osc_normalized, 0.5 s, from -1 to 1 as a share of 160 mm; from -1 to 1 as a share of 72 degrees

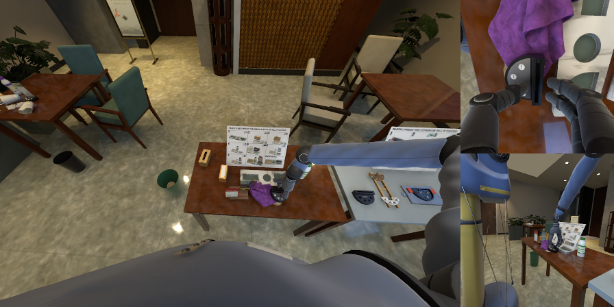R 548 -295 819, 4 -1 -100, 100 -3 4, 35, tips 0 -29 176, 15 28 178, -15 28 178. Base. Camera 130 -2 1742, 59 5 -80, 8 -100 0

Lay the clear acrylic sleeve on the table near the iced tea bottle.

[0.005, 0.064, 0.299, 0.002, -0.001, 0.116, 0.61, 0.000, 0.017, 0.000, 0.000, -0.019, 0.000, 0.000, -0.020, 0.000, 0.000, 0.000, 0.000]
